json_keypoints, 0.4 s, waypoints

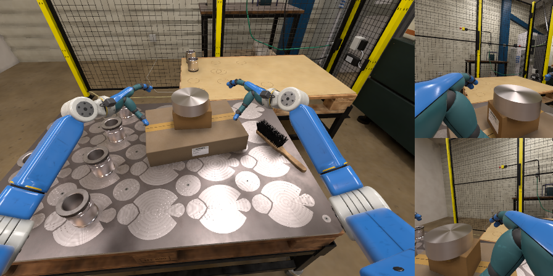R 734 -143 817, 20 76 -61, 95 -1 30, 96, tips 15 -33 110, 21 126 110, 4 126 111. L 732 146 815, 20 -76 -62, -95 0 -31, 96, tips 15 33 110, 21 -126 110, 4 -127 111. Base. Head -5 42. Camera 137 -7 1183, 74 -6 -67, -9 -100 0
{"right": {"points": [709.7, -234.9, 890.4, 678.7, -142.7, 799.3, 789.2, -143.6, 834.6], "thumb": [14.7, -32.9, 110.4], "index": [21.4, 126.0, 110.4], "middle": [4.2, 126.4, 111.2]}, "left": {"points": [708.1, 237.4, 888.9, 676.5, 146.2, 796.9, 786.9, 145.8, 832.6], "thumb": [14.7, 32.7, 110.2], "index": [20.8, -125.9, 110.0], "middle": [4.0, -126.9, 111.2]}, "base": [0.0, 0.0, 0.000], "head": [-0.086, 0.732]}

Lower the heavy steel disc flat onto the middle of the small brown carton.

{"right": {"points": [630.6, -263.0, 924.0, 598.9, -170.8, 833.1, 709.5, -171.2, 868.2], "thumb": [14.7, -33.1, 110.3], "index": [21.5, 126.1, 110.3], "middle": [4.1, 126.9, 110.4]}, "left": {"points": [630.3, 266.0, 925.8, 598.1, 174.8, 834.2, 708.5, 173.9, 869.6], "thumb": [14.8, 32.7, 110.2], "index": [20.8, -126.7, 109.7], "middle": [3.4, -127.3, 110.8]}, "base": [-0.2, 0.0, 0.000]}
